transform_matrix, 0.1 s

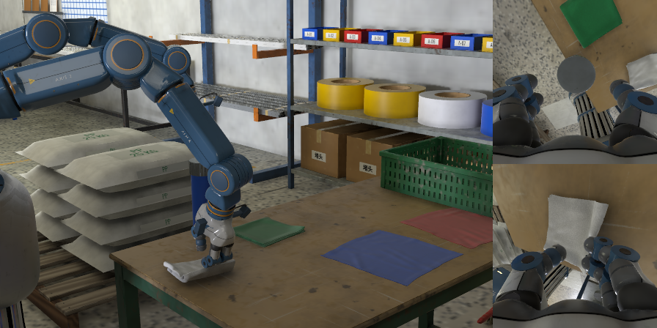R 450 -383 67, 2 44 -90, -3 -90 -44, 20, tips 0 -22 116, 15 21 117, -15 20 117. L 614 -121 242, 18 -9 -98, -46 -89 0, 92, tips 0 58 116, 15 -57 118, -15 -57 118. Camera -348 -1527 633, 60 76 -26, 78 -63 -2
right matrix: 0.999 -0.029 0.018 0.450 -0.034 -0.895 0.444 -0.383 0.004 -0.445 -0.896 0.067; gripper: 0.020; thumb: 0.000 -0.022 0.116; index: 0.015 0.021 0.117; middle: -0.015 0.020 0.117
left matrix: 0.871 -0.456 0.181 0.614 -0.446 -0.890 -0.093 -0.121 0.204 0.000 -0.979 0.242; gripper: 0.092; thumb: 0.000 0.058 0.116; index: 0.015 -0.057 0.118; middle: -0.015 -0.057 0.118

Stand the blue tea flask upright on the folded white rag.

right matrix: 0.999 -0.030 0.016 0.450 -0.034 -0.937 0.348 -0.375 0.005 -0.348 -0.937 0.094; gripper: 0.029; thumb: 0.000 -0.028 0.116; index: 0.015 0.027 0.117; middle: -0.015 0.026 0.117
left matrix: 0.871 -0.456 0.182 0.614 -0.446 -0.890 -0.094 -0.121 0.205 0.001 -0.979 0.243; gripper: 0.093; index: 0.015 -0.057 0.117
